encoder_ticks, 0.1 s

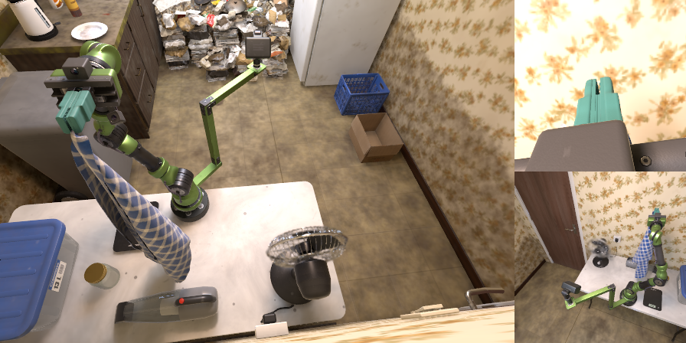R joints -32 -35 -7 65 -98 78 1, 162 -183 1545, 76 -63 17, -65 -76 9, 2. Camera 534 -223 1819, -32 44 -84, 78 62 3
1678,1650,1966,2784,936,2938,2057,2

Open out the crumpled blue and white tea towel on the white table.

1679,1650,1966,2785,935,2938,2059,4
